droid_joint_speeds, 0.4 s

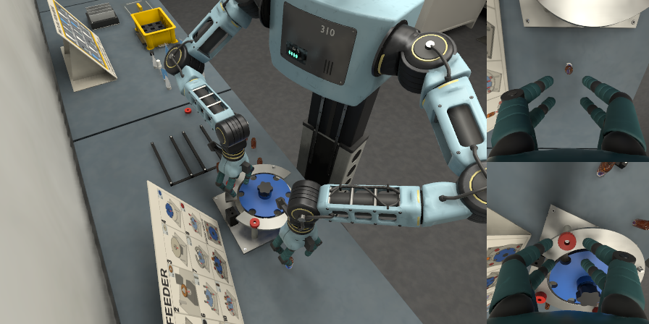R joints 44 30 -80 111 -132 90 71, 338 -58 949, 1 0 -100, -99 -11 -1, 42, tips 18 -29 131, 19 29 131, -19 29 131, -19 -29 131. L joints 64 56 -93 113 65 -73 43, 390 209 964, 0 0 -100, -95 31 0, 40, tips 19 28 131, 19 -29 131, -19 -28 131, -19 28 131. Torso joints 877. Base. Camera 742 396 1753, -46 -47 -76, -70 71 -2

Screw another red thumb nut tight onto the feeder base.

[0.11, 0.04, -0.13, 0.04, 0.07, -0.06, -0.64, 0.63, 0.000, 0.000, 0.000, 0.000, 0.000, 0.000, 0.000, 0.000, 0.000, 0.000, 0.000, 0.000, 0.00, 0.00, 0.00, 0.00, 0.00, 0.00, 0.00, 0.64, 0.000, 0.000, 0.000, 0.000, 0.000, 0.000, 0.000, 0.000, 0.000, 0.000, 0.000, 0.000, 0.000, 0.000, 0.000, 0.000]
